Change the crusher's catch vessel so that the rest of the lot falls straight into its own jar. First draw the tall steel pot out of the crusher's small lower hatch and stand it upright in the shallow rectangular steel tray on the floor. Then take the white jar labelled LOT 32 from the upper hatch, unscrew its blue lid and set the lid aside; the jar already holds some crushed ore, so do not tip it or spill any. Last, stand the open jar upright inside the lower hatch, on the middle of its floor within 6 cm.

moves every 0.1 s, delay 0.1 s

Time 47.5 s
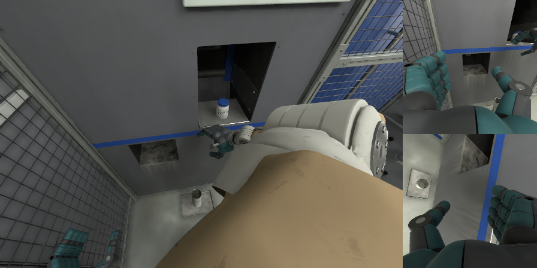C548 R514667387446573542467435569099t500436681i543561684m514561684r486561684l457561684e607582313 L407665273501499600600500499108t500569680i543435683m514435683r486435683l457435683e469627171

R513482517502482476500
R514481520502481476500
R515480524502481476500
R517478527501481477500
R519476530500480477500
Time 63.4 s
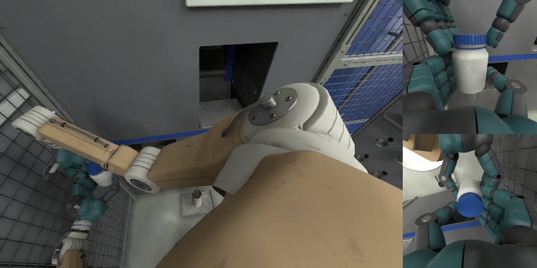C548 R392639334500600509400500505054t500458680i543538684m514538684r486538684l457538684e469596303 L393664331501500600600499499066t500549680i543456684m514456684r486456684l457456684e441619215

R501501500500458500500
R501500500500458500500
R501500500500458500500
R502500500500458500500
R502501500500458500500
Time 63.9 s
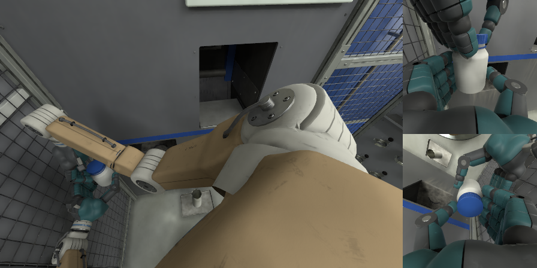C548 R392639334493600506427499432054t500458680i543538684m514538684r486538684l457538684e471599303 L393664331501500600600499499066t500549680i543456684m514456684r486456684l457457684e441619215

R501501500500458500500
R501500500500458500500
R501500500500458500500
R500500500501458500500
R500499500501458500500
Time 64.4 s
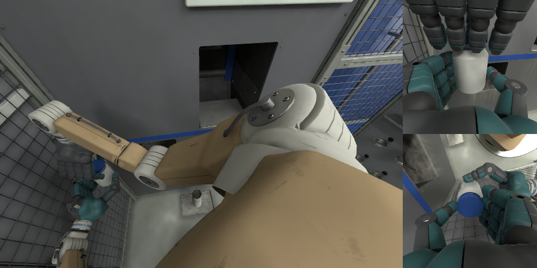C548 R392639334491600499498499400054t500458680i543538684m514538684r486538684l457538684e473599306 L393664331501500600600499499066t500549680i543456684m514456684r486456684l457457684e440619215

R501498499500461500500
R501498499500467501500
R501499499500475501500
R501499499500484500500
R501499499500491500500
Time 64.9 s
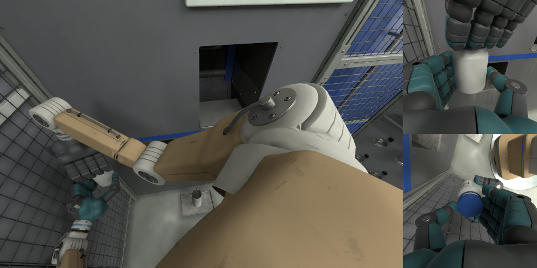C548 R391638334493600495556500417054t500458680i543538684m514538684r486538684l457538684e472597309 L393664331501500600600500499066t500549680i543456684m514456684r486456684l457457684e441619215

hold
hold
R501499499
R501497499
R501493499500500501500
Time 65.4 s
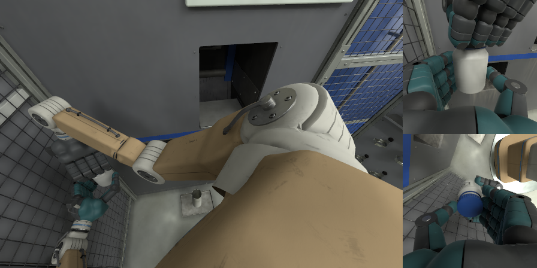C548 R391637334493600495560500420054t500458680i543538684m514538684r486538684l457538684e472596310 L393664331501500600600500499066t500549680i543456684m514456684r486456684l457457684e441619215

R502491500501501502500
R508490503500504504500
R514491506498508507500
R525493513495513509500
R537496517492518510500
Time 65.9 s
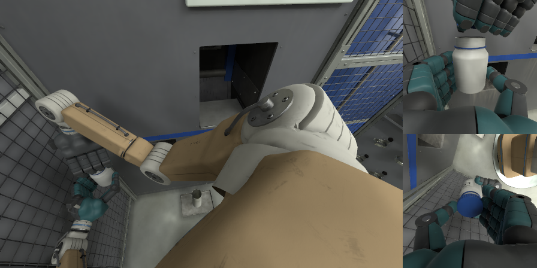C548 R395632336484599494553504415054t500458680i543538684m514538684r486538684l457538684e476600311 L393664331501500600600500499066t500549680i543456684m514456684r486456684l457457684e441619215

R548498519491521510500
R555499519491521509500
R558499518492521507500
R557500518494521504500
R555502519495521501500
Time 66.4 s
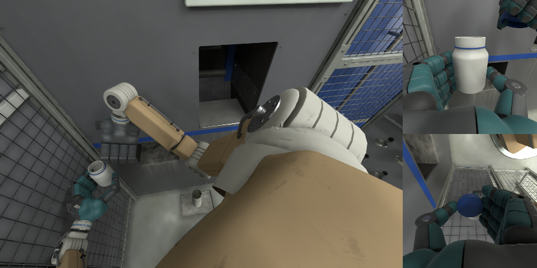C548 R421630346464593491516497401054t500458680i543538684m514538684r486538684l457538684e505614321 L392664331501500600600500499066t500549680i543456684m514456684r486456684l457457684e440619214

R554504520495521499500
R553506522496521498500
R552508524497521497500
R551510524498521495500
R551511524498521494500
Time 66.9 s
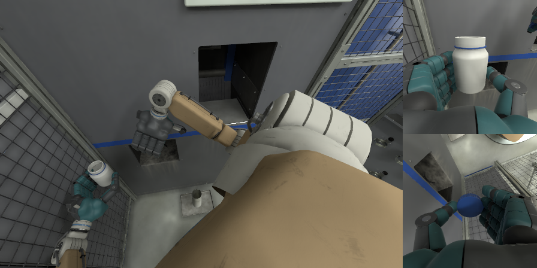C548 R450632358464593499476490403054t500458680i543538684m514538684r486538684l457538684e541611334 L392664331501500600600500499066t500549680i543456684m514456684r486456684l457457684e439619215

R550511524497521495500
R550512523497521494500
R551513521498520493500
R551514519498520493500
R552514517497520493500
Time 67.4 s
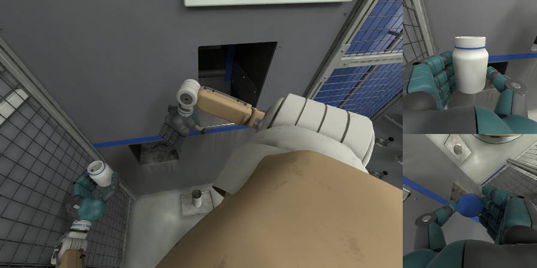C548 R477639371475597506440489421054t500458680i543538684m514538684r486538684l457538684e569595341 L392664330501500600600500499066t500549680i543456684m514456684r486456684l457457684e439619214

R554515515496520493500
R554515513496520492500
R553515513496521492500
R552514515496522492500
R551513518497524492500
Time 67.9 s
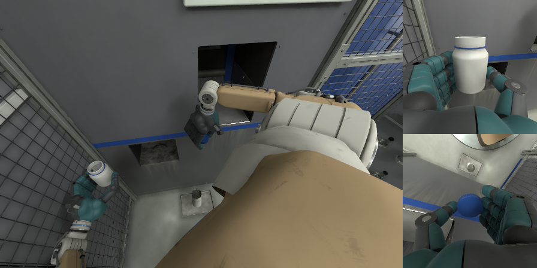C548 R506647380491599505413494452054t500458680i543538684m514538684r486538684l457538684e587575343 L391664330501500600600500499066t500549680i543456684m514456684r486456684l457457684e438619215

R547511524498525493500
R544509531499526494500
R537505539501528495500
R530503545502528496500
R523500550503528498500
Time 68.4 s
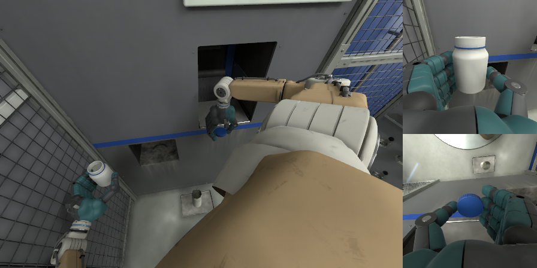C548 R530652397503600502400503500054t500458680i543538684m514538684r486538684l457538684e591565345 L391664330501500600600500499066t500549680i543456684m514456684r486456684l457457684e438618214

R516498552504529499500
R509496553504529500500
R502496550503529502500
R497498542501527503500
R493502533500524503500
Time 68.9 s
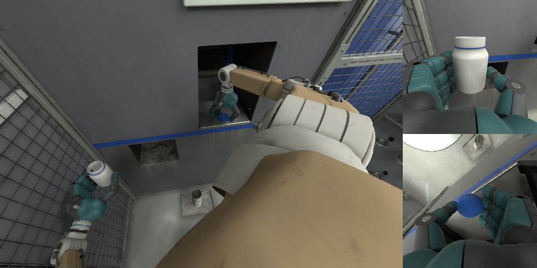C548 R536651426503600503415501553054t500458680i543538684m514538684r486538684l457538684e578571351 L391664330501500600600500499066t500549680i543456684m514456684r486456684l457457684e438619214

R491507523499517502500
R491511516499510501500
R493514510501504500500
R495514506
R497510503
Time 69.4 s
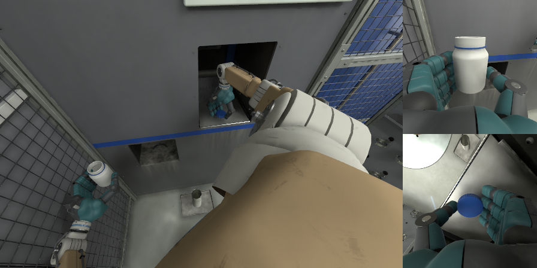C548 R533656437500600499430500571054t500458680i543538684m514538684r486538684l457538684e560577358 L391664330501500600600500499066t500549680i543456684m514456684r486456684l457457684e439619214

R498505501501499500500
R499502499
hold
hold
hold
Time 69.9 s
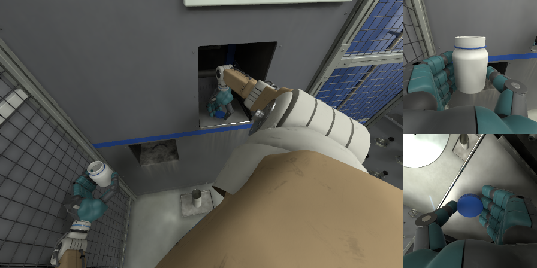C548 R533658438500600500429500571054t500458680i543538684m514538684r486538684l457538684e556578358 L391664330501500600600500499066t500549680i543456684m514456684r486456684l457457684e439619214

hold
hold
R500499497
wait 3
R500500497
R500503497
R500505498
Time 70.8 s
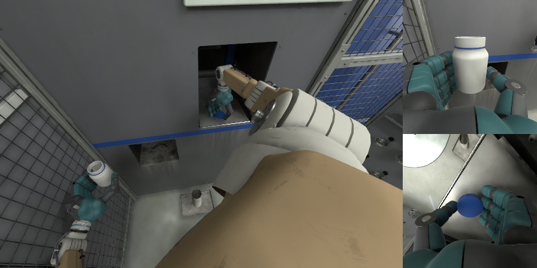C548 R532659438500600500429500571054t500458680i543538684m514538684r486538684l457538684e556578358 L391664330501500600600500499066t500549680i543456684m514456684r486456684l457457684e439619214

R500505498
R500504498
R501505497
R501505497
R500499497
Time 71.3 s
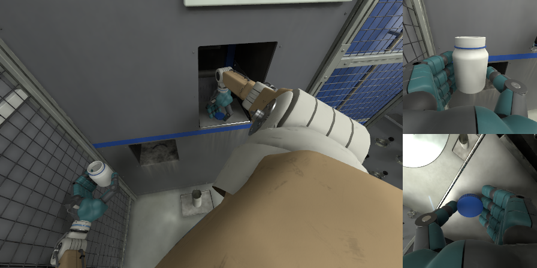C548 R532661438500600500429500571054t500458680i543538684m514538684r486538684l457538684e554579358 L391664330501500600600500499066t500549680i543456684m514456684r486456684l457457684e439619214

R501499497
hold
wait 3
Rt500521496i500490498m500488497r500488497l500490498
Rt500510499i500495499m500495499r500495499l500495499
R501498498t500499500i500501500m500501500r500501500l500501500
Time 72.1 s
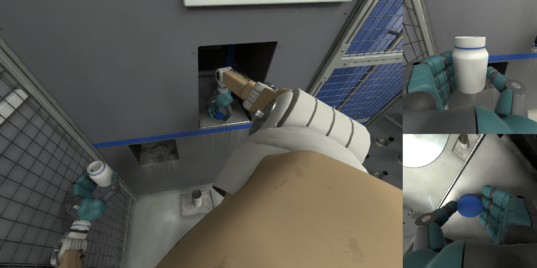C548 R532661438500600500429500571054t500458680i543538684m514538684r486538684l457538684e555579358 L391664330501500600600500499066t500549680i543456684m514456684r486456684l457457684e439619214

hold
Rt500499500i500502500m500502500r500502500l500502500
R500498497t500499500i500502500m500502500r500502500l500502500
R501492497500501500500t500497500i500504500m500504500r500504500l500504500
R503485497501502500500t500490500i500510500m500511500r500510500l500510500
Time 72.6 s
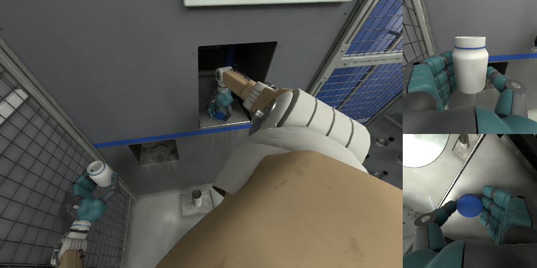C548 R532661438500600500429500571060t500455680i543540684m514540684r486540684l457540684e555579358 L391664330501500600600500499066t500549680i543456684m514456684r486456684l457457684e439619214

R507480497505504499500t500484500i500514500m500516500r500514500l500514500
R511479495509507498500t500482500i500517500m500518500r500517500l500517500
R511483487512510498500t500484500i500515500m500515500r500515500l500515500 Lt500475496i500514497m500514497r500514497
R509490479514511498500t500490500
R504498466514511500500
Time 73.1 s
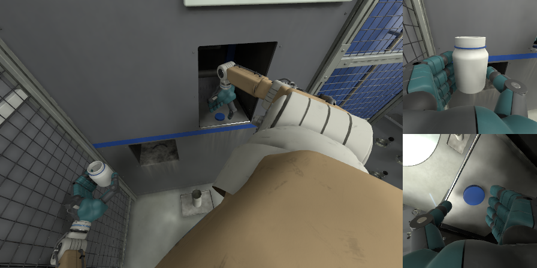C548 R536651435504599512437493577095t500439681i543559684m514559684r486559684l457559684e572574354 L391664330501500600600500499066t500549680i543457684m514457684r486457684l457457684e438619214

R500505453513511503500
R497510444513511506500
R495511441514511509500
R490508443514510514500
R483503447513509520500
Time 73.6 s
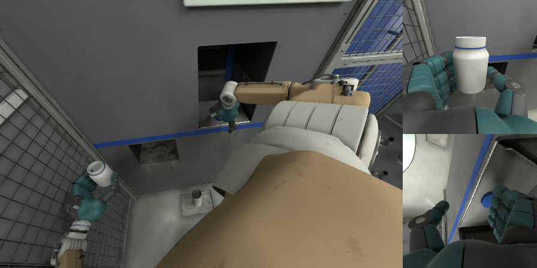C548 R535653411503593538456467584104t500434681i543564684m514564684r486564684l457564684e596563341 L391664330501500600600500499066t500549680i543457683m514457683r486457683l457457683e438618214

R476496456512507525500
R470490465512504528500
R467486472510502529500
R465484477508500530500
R463485479505497531500
